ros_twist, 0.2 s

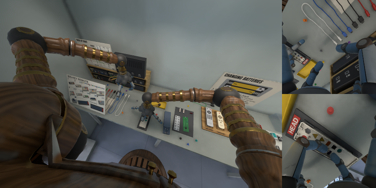R 478 114 32, 0 0 -100, -99 16 0, 17, tips 0 -18 163, 145 0 158, 0 18 163, -146 0 157. L 603 358 189, -1 0 -100, 1 100 0, 60, tips 0 40 171, 146 0 158, 0 -40 171, -147 0 157. Base. Head 20 52. Camera 107 29 838, 58 21 -79, 34 -94 0

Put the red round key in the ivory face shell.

right_twist: {linear: {x: 0.011, y: -0.018, z: 0.063}, angular: {x: -0.01, y: 0.02, z: -0.24}}
right_gripper: {position: 0.020}
right_thumb: {thumb_x: 0.000, thumb_y: -0.009, thumb_z: 0.003}
right_index: {index_x: 0.000, index_y: 0.000, index_z: 0.000}
right_middle: {middle_x: 0.000, middle_y: 0.000, middle_z: 0.000}
right_ring: {ring_x: 0.000, ring_y: 0.000, ring_z: 0.000}
left_twist: {linear: {x: 0.000, y: 0.000, z: 0.000}, angular: {x: 0.00, y: 0.00, z: 0.00}}
left_gripper: {position: 0.060}
left_thumb: {thumb_x: 0.000, thumb_y: 0.000, thumb_z: 0.000}
left_index: {index_x: 0.000, index_y: 0.000, index_z: 0.000}
left_middle: {middle_x: 0.000, middle_y: 0.000, middle_z: 0.000}
left_ring: {ring_x: 0.000, ring_y: 0.000, ring_z: 0.000}
cmd_vel: {linear: {x: 0.000, y: 0.000}, angular: {z: 0.00}}
head: {pan: 0.00, tilt: 0.00}
